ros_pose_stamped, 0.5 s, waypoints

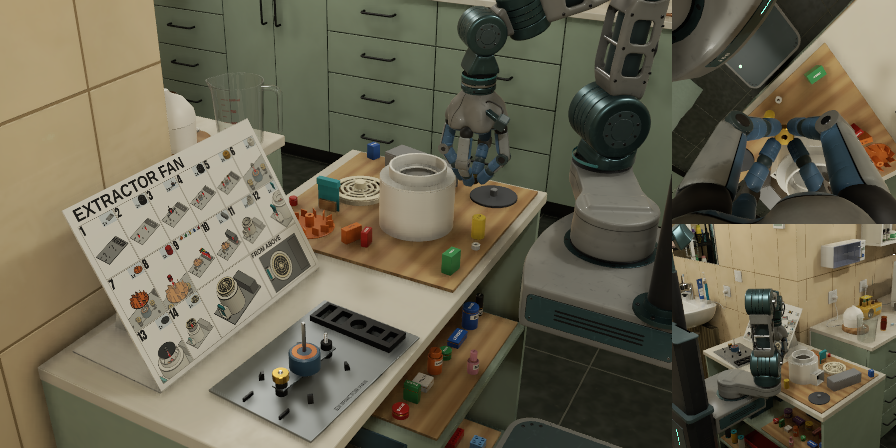R 319 -1 165, 0 -1 -100, 100 3 0, 18, tips 0 -18 156, 19 0 157, 0 20 157, -19 0 157. Base. Camera -175 1287 797, 46 -75 -47, -86 -51 -1
pose: {position: {x: 0.3188, y: -0.0011, z: 0.1652}, orientation: {x: 0.695, y: 0.719, z: -0.004, w: 0.003}}
gripper: {position: 0.0185}
thumb: {thumb_x: 0.0000, thumb_y: -0.0178, thumb_z: 0.1565}
index: {index_x: 0.0186, index_y: 0.0000, index_z: 0.1567}
middle: {middle_x: 0.0000, middle_y: 0.0197, middle_z: 0.1572}
ring: {ring_x: -0.0191, ring_y: 0.0000, ring_z: 0.1571}
base: {forward: 0.0000, left: 0.0000, turn_left: 0.000}

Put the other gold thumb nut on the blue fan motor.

pose: {position: {x: 0.3446, y: 0.1900, z: 0.1503}, orientation: {x: 0.543, y: 0.839, z: -0.001, w: 0.002}}
gripper: {position: 0.0047}
thumb: {thumb_x: 0.0000, thumb_y: -0.0073, thumb_z: 0.1517}
index: {index_x: 0.0018, index_y: 0.0000, index_z: 0.1486}
middle: {middle_x: 0.0000, middle_y: 0.0020, middle_z: 0.1479}
ring: {ring_x: -0.0016, ring_y: 0.0000, ring_z: 0.1479}
